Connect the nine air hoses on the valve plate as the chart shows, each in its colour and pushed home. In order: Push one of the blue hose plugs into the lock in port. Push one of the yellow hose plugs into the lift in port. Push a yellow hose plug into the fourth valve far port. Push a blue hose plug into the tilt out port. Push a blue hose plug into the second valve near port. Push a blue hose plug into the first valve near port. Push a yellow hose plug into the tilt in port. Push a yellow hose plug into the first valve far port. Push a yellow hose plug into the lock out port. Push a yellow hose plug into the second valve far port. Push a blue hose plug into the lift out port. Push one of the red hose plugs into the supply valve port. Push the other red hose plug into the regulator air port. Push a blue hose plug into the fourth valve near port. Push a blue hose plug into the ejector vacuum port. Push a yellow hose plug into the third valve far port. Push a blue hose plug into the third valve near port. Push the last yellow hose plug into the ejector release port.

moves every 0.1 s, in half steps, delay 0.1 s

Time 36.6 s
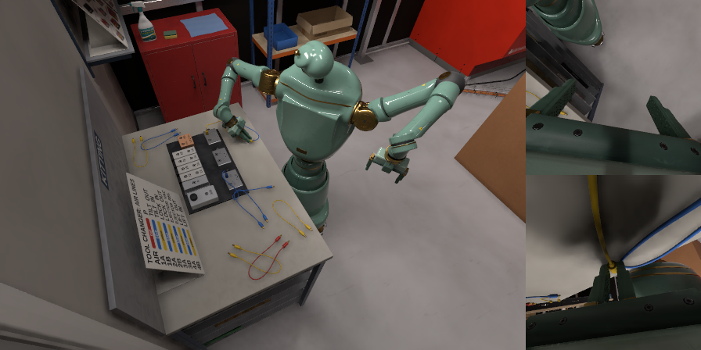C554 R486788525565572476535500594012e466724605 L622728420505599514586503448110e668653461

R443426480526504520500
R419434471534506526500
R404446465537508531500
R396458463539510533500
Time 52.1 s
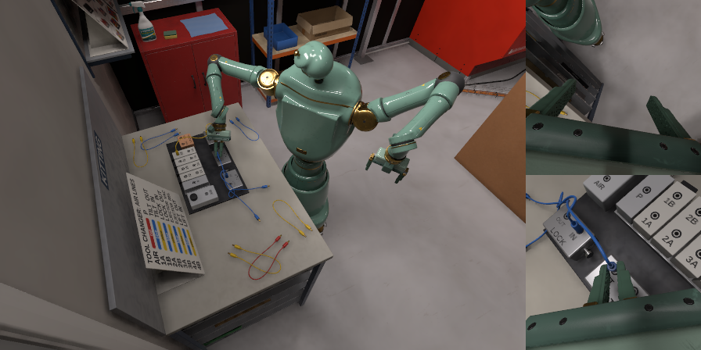C554 R449774482494580441401501512013e444708583 L622728420505599514586503448110e668654462

R500512500
R499512502
R499510502
hold
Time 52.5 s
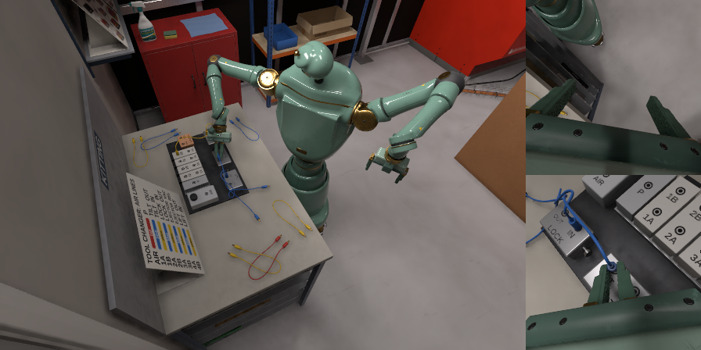C554 R449777482494580441401501512013e444709582 L623728420505599513586503448110e668654462

hold
hold
R501510498
R501518498
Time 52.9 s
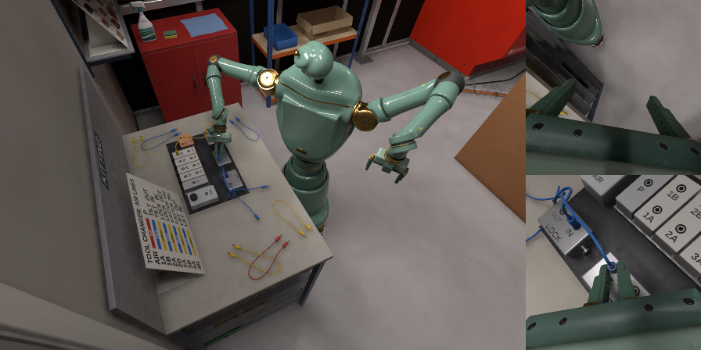C554 R449777482494580441401501512013e444709582 L622728420505599514586503448110e668654462

R501522498
R501524498
R501520498
hold
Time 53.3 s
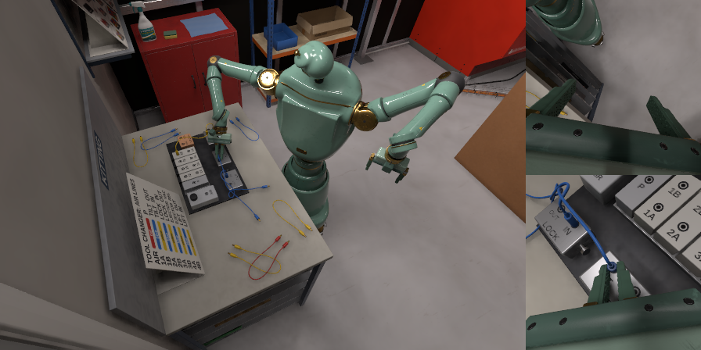C554 R449779482493580440401500512013e444709582 L623728420505599513586503448110e668654462

R500512500
R500506500
hold
hold
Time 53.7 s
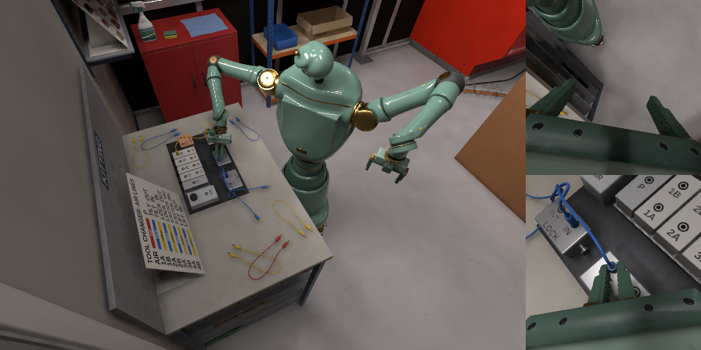C554 R449779482494580440401501512013e444709582 L623728420505599514586503448110e668654462

R501504498502500501500
hold
hold
hold
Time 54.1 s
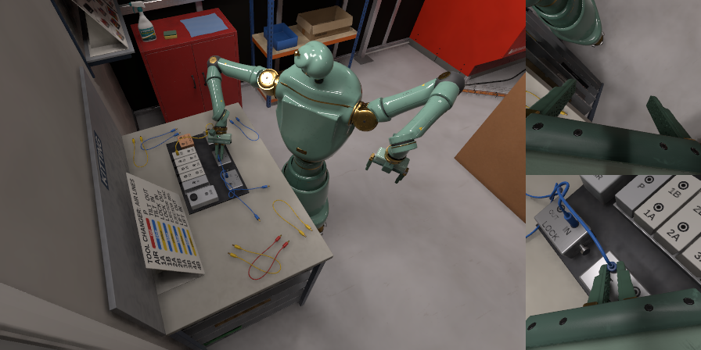C554 R449779482493580441401500512013e444709582 L622728420505599513586503448110e668654462

R500502500
R500498500501500498514
hold
R500498500500500500500
R500498500
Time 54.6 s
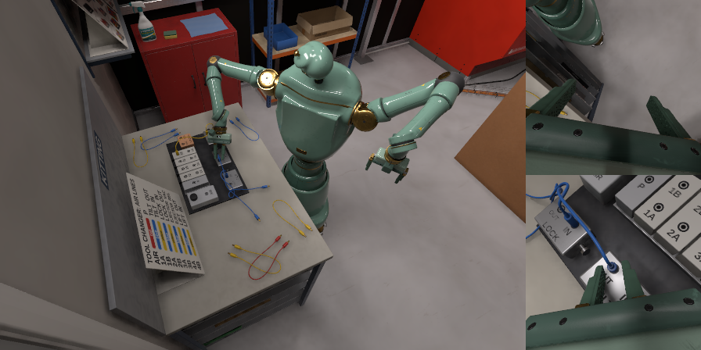C554 R449779482494580441401501512027e444709582 L622728420505599514586503448110e668654462

hold
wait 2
R503482513
R504464524
R504438536502502499500e529472545
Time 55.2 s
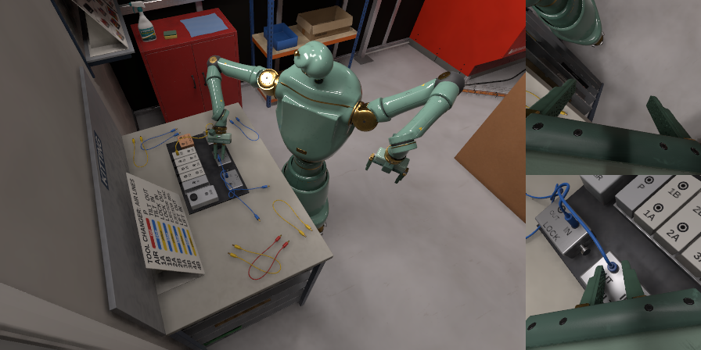C554 R449778482494580441401501512027e444708583 L622728419505599514586503448110e668654462

R502422538505506495500
R495424526514518487500
R487434509523530477500
R478444498530538473500
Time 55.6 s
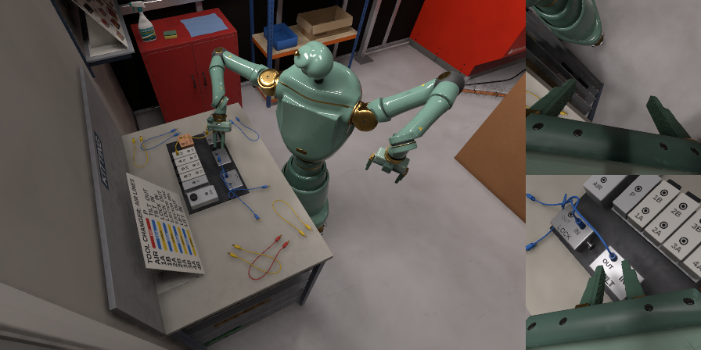C554 R449764489493583445402504518027e450703590 L623728420505599513586503448110e668654462

R472450496534544474500
R468456497535548477500
R461458498535550478500
R457462497536550481500
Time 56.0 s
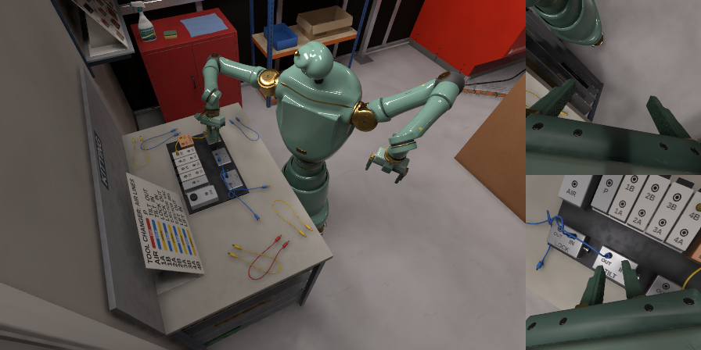C554 R442752489496595470416513552027e441709575 L622728420505599513586503448110e668654462

R455464496535550485500
R458466495532544490500
R460468495526538495500e485484436
R468476497518524497500e492474462
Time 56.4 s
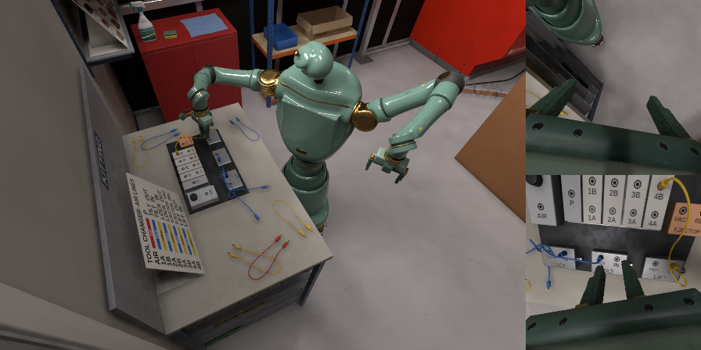C554 R433745488500600494438504579027e436710559 L622728419505599513586503448110e668654462

R478482498508512500500e497474481
R487492501504504501500
R496496501
hold
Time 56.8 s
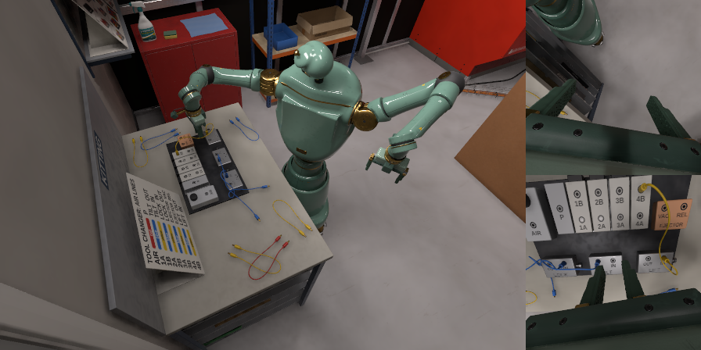C554 R429741488500600500445500584027e435706557 L622728419505599513586503448110e668653461

hold
hold
R509500490499500498500
R530500467498502491500
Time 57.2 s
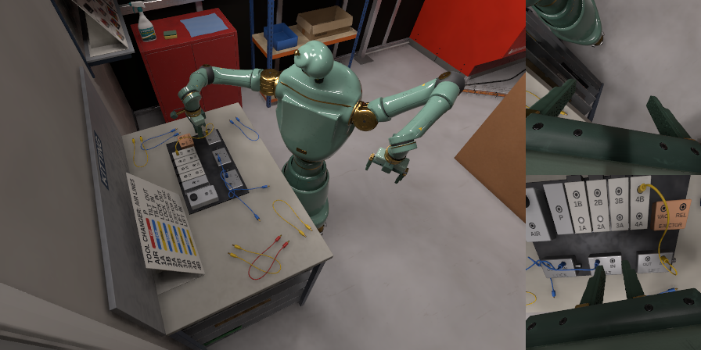C554 R429742488500600500445499584027e435707557 L622728420505599514586503448110e668653461

R561502436497504482500e493498448
R597502411497508472500e495490428
R631496395499512465500e499492406
R661488391503514457500e507492386
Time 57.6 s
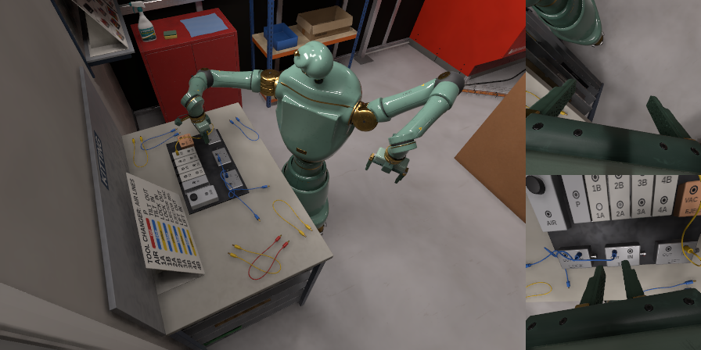C554 R444742473514599499450509586027e434705541 L622728419505599513586503448110e668653462

R681484398513518454500e516490380
R688476413521520454500e526488383
R682472434526520457500e534486393
R664472454527520464500e535488410
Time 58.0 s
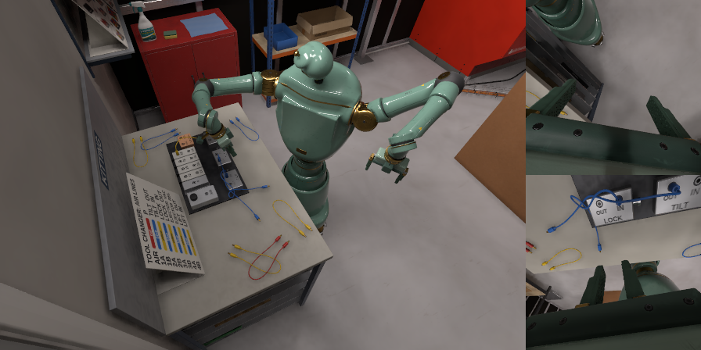C554 R481739453544590506465511593027e440703516 L622728419505599514586503448110e668654462

R631474470524518471500e531492432
R590480483520512481500e523498454
R548488492511506489500e512500478
hold
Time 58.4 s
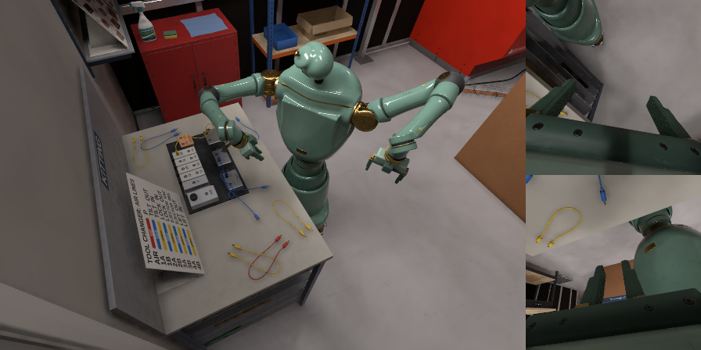C554 R505734447559580514476500597027e445701505 L622728419505599514586503448110e668654462

hold
hold
hold
R502520501
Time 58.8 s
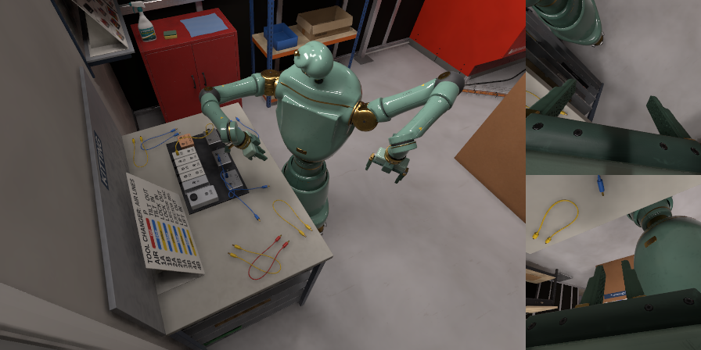C554 R506734447560579514477500597027e445701506 L622728420505599514586503448110e668654462

R502548501
R500584500
R500612500500500500505
R500628500
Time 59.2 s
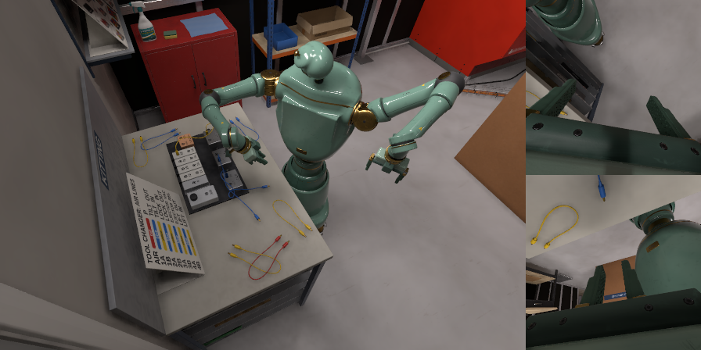C554 R506744447560579515477500597027e444706506 L622728420505599514586503448110e668654462

R500630500498502501500
R500622500498502501497
R500608500
R500580500
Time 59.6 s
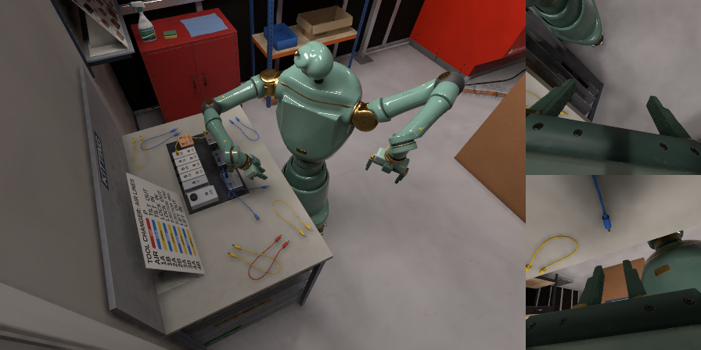C554 R506773448560579514477500597029e445722506 L622728420505599514586503448110e668654462

R500552500
R500524500
hold
hold
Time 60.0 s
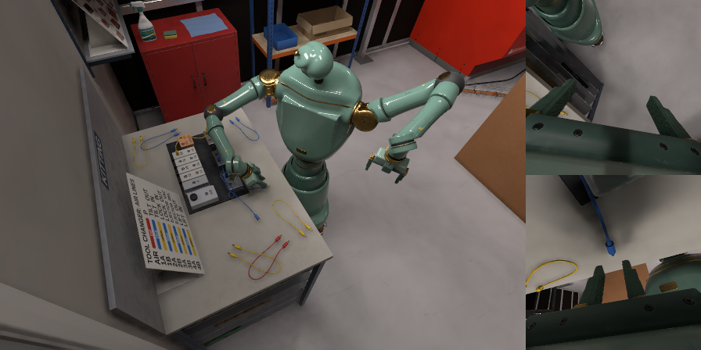C554 R506783448560579514477500597029e446726506 L622728420505599514586503448110e668654462

R499518502500502500500
R499534502500506500500
R500540500
R500532500
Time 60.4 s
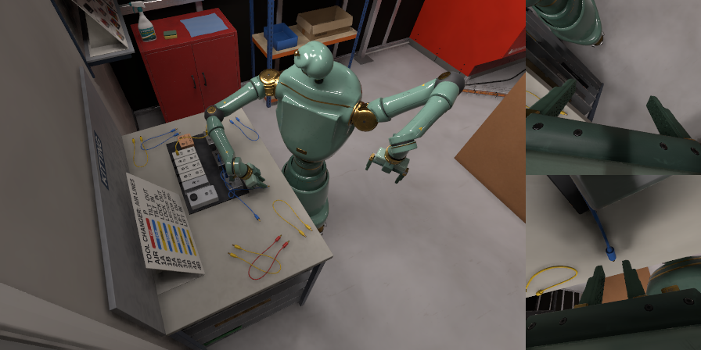C554 R506786448560579513479500598029e446728506 L622728420505599514586503448110e668654462

R502524501500500500500
R500514500
R500506500
hold
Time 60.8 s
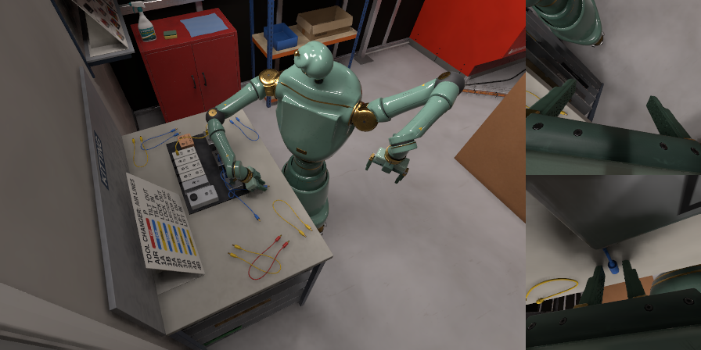C554 R506792448560579513479500598029e447730506 L622728420505599514586503448110e668654462

hold
R499500502500500500472
hold
hold
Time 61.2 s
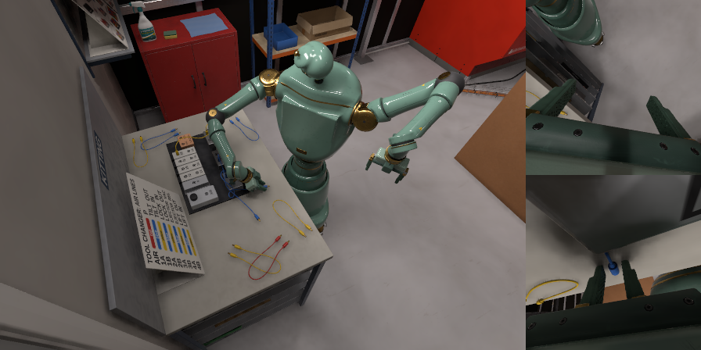C554 R506792448560579513479500598013e447731506 L622728419505599514586503448110e668654462

hold
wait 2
R499478502
R497452503498500501500
R481424507490496506500
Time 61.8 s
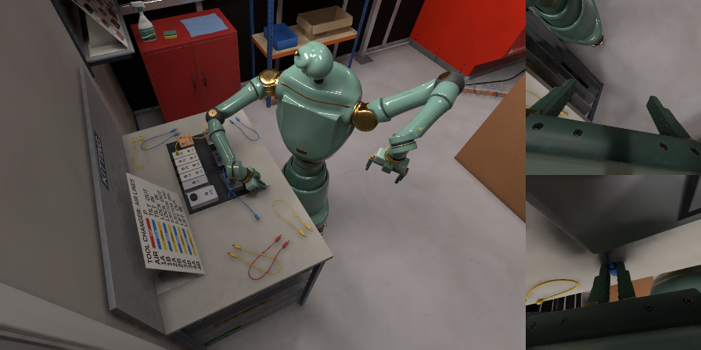C554 R506791448560579513480500598012e447730507 L622728419505599514586503448110e668654462

R463406513479492509500
R441406519469490514500
R425420525462486519500
R416436527458484524500
